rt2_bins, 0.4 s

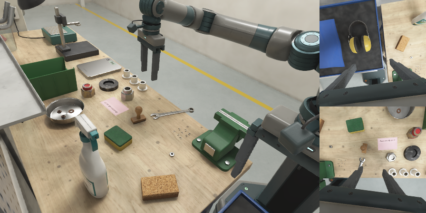R 451 -655 183, 0 1 -100, -14 -99 -1, 74. L 631 -63 253, 0 0 -100, 0 -100 0, 128. Camera 937 -60 597, -55 -58 -61, -76 64 8

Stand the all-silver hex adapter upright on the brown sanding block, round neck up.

0 145 71 88 128 127 104 107 128 128 128 128 128 128 0
